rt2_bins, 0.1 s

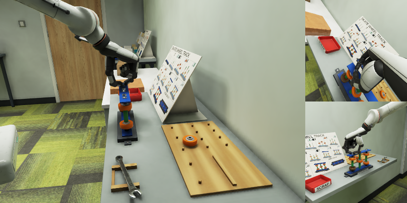R 604 23 943, 4 0 -100, 98 18 4, 0, tips 24 51 154, 26 81 157, 9 63 92, -14 60 81, -31 59 74. Base. Camera 313 -785 1192, 43 83 -35, 88 -47 -2

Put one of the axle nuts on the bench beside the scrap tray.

0 128 128 128 128 128 128 255 128 128 128 128 128 128 128 128 128 128 128 128 128 128 128 128 128 128
